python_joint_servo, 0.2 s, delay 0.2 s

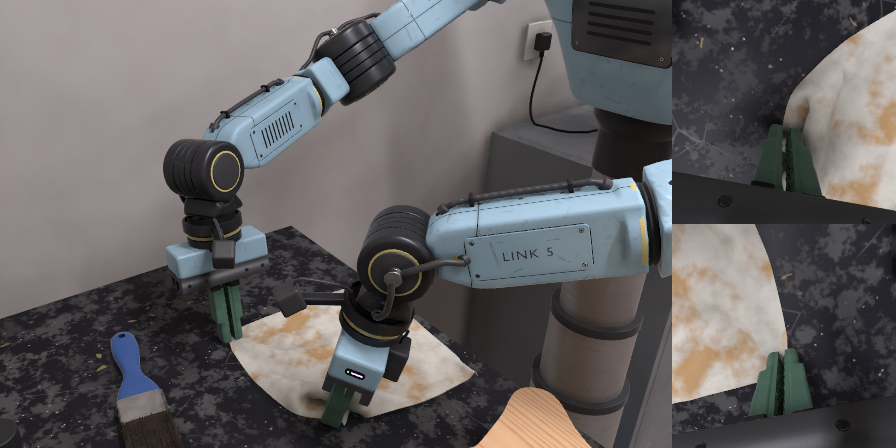R joints 60 10 -59 37 62 -76 -66, 589 -152 895, 2 17 -99, 100 -8 0, 4. L joints 66 12 -88 58 71 -58 0, 562 38 896, 19 -21 -96, -74 -67 0, 6. Torso joints 414. Camera 855 443 1379, -52 -72 -46, -81 59 0
right.servo_j([1.053, 0.182, -1.030, 0.645, 1.090, -1.328, -1.147])
right.gripper.move(0.004)
left.servo_j([1.146, 0.209, -1.537, 1.017, 1.241, -1.020, 0.008])
left.gripper.move(0.006)
torso.move(0.414)

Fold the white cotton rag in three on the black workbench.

right.servo_j([1.038, 0.198, -1.032, 0.681, 1.089, -1.337, -1.129])
right.gripper.move(0.000)
left.servo_j([1.139, 0.209, -1.542, 1.030, 1.229, -1.016, 0.025])
left.gripper.move(0.001)
